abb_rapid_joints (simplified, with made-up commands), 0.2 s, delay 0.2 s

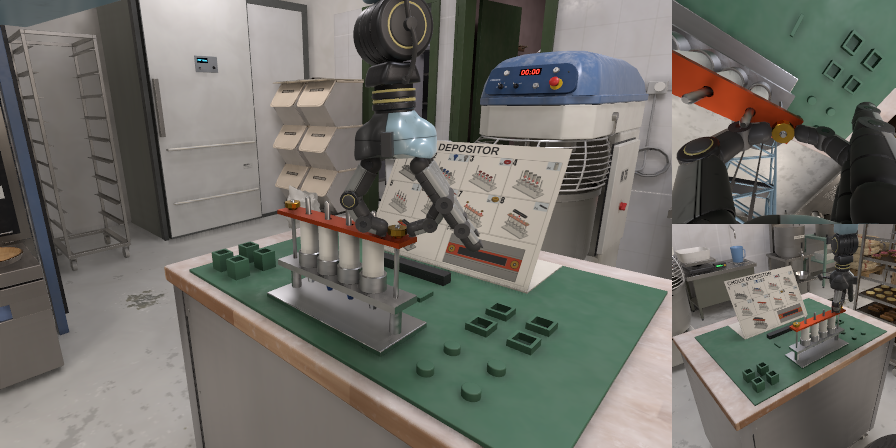R joints -7 50 -4 129 39 0 39, 522 12 1085, 1 -5 -100, 30 -95 5, 26, tips 0 -27 158, 30 102 174, 0 23 160, -30 107 171. Torso joints 894. Camera -15 -260 1277, 78 56 -28, 58 -82 -2
MoveAbsJ [-7.2,50.1,-4.2,129.2,38.5,0.3,38.8], v10, fine, tool0;
g_MoveTo 26.1;
Set_thumb [0.0,-26.9,158.4];
Set_index [30.3,101.7,174.2];
Set_middle [0.0,22.6,160.4];
Set_ring [-30.3,106.8,171.1];
Set_torso [894.1];

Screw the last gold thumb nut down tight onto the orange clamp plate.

MoveAbsJ [-5.2,49.9,-2.3,129.8,27.1,-1.6,27.6], v40, fine, tool0;
g_MoveTo 31.2;
Set_thumb [0.0,-31.1,157.7];
Set_index [30.3,107.6,170.2];
Set_middle [0.0,26.0,159.9];
Set_ring [-30.3,108.3,170.4];
